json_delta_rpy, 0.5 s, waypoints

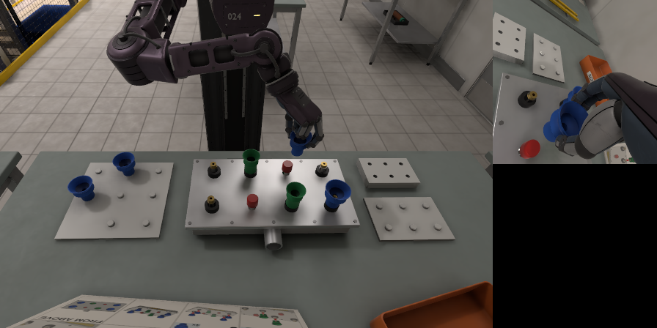R 504 52 182, 8 -1 -100, 70 72 5, 31, tips 13 18 104, 20 61 105, 6 62 105, -9 36 47, -18 35 43. Base. Camera 914 -160 583, -65 15 -74, 19 98 3

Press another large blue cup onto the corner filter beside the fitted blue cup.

{"arm": {"position": {"x": 6.9, "y": 74.4, "z": -36.9}, "rotation": {"roll": 0.3, "pitch": -0.3, "yaw": 0.0}, "grip": 0.20, "thumb": {"thumb_x": 1.1, "thumb_y": 11.4, "thumb_z": -2.0}, "index": {"index_x": -0.3, "index_y": -5.1, "index_z": -1.1}, "middle": {"middle_x": -1.0, "middle_y": -7.0, "middle_z": -2.0}, "ring": {"ring_x": -0.3, "ring_y": -0.6, "ring_z": -0.4}, "little": {"little_x": 0.3, "little_y": 0.0, "little_z": 0.0}}, "base": {"forward": -0.1, "left": -0.1, "turn_left": 0.0}}
